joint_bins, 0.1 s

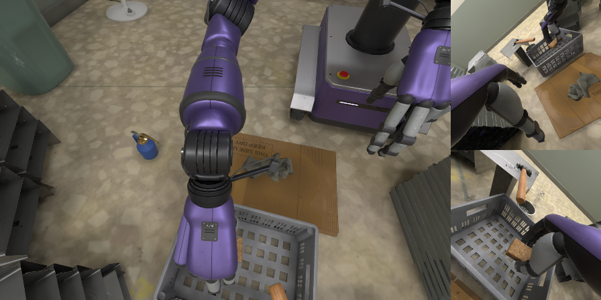R joints 59 25 -29 67 36 -55 0, 996 -411 166, -5 -1 -100, 97 22 -5, 57, tips 27 36 218, 42 119 219, 11 119 219, -17 75 98, -39 73 89. L joints 34 -1 -59 122 -25 -106 49, 556 -58 332, 0 -1 -100, -100 0 0, 168, tips 26 19 216, 41 -182 218, 11 -183 219, -17 -70 116, -37 -69 105. Torso joints 45. Camera 1058 -382 803, -51 -15 -85, -27 96 0

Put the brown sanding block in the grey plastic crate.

129 126 124 118 130 137 126 64 128 128 128 128 128 128 128 128 128 128 128 128 128 128 128 128 128 128 128 128 128 128 255 128 128 128 128 128 128 128 128 128 128 128 128 128 128 128 127
